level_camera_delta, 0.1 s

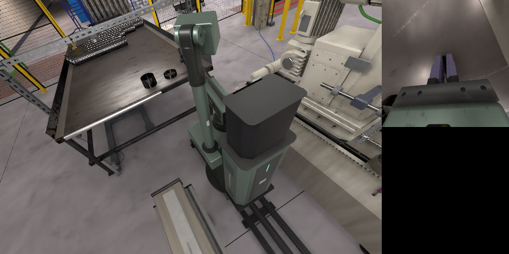R -206 797 1531, -1 90 43, 100 -2 7, 9. Base. Camera 1525, -15 75 64, 98 19 0

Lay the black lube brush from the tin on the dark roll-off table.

R500500500500500500521 B500500500
